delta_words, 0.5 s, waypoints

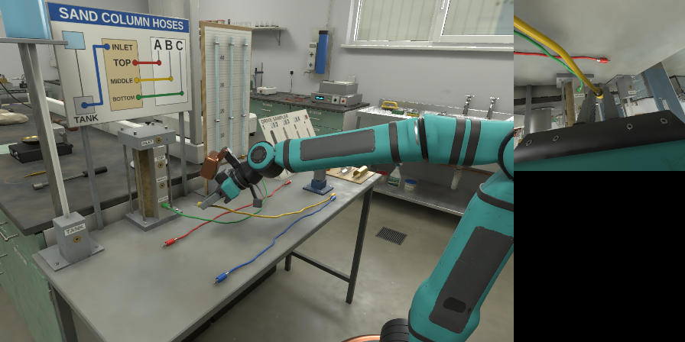R -134 412 803, -76 65 8, -11 -1 -99, 14. Base. Camera 1371, 1 36 93, 100 -4 0

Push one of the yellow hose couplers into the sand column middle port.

R left 55 up 7 away 34 cw 18 tipleft 1 close 14 B500500500
